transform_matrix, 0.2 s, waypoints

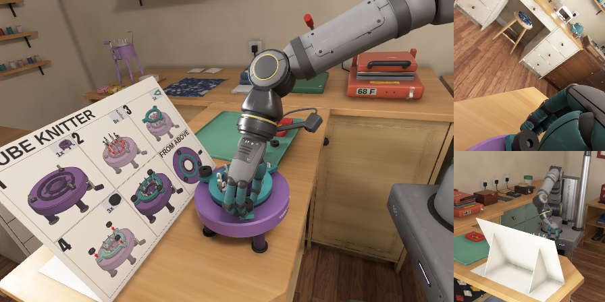R 480 130 119, 0 0 -100, 44 90 0, 24, tips 9 22 104, 15 57 105, 2 60 106. Base. Camera 419 448 425, 23 -82 -52, -97 -20 -11
matrix: -0.896 0.445 0.001 0.480 0.445 0.896 -0.001 0.130 -0.001 -0.001 -1.000 0.119; gripper: 0.024; thumb: 0.009 0.022 0.104; index: 0.015 0.057 0.105; middle: 0.002 0.060 0.106
base: 0.000 0.000 0.000

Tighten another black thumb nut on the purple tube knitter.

matrix: -0.895 0.447 0.001 0.481 0.446 0.895 -0.003 0.128 -0.003 -0.002 -1.000 0.119; gripper: 0.037; thumb: 0.012 0.015 0.104; index: 0.016 0.065 0.104; middle: 0.003 0.065 0.105
